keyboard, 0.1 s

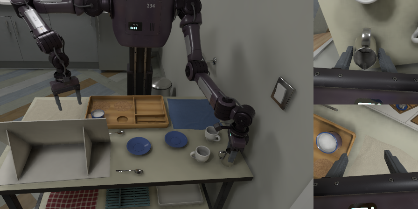R -353 621 829, 11 99 -13, -81 1 -59, 78. L 361 706 653, 0 100 0, 13 0 99, 53. Base. Camera 758, 4 58 81, 100 -7 0

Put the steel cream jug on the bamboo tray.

L> x10
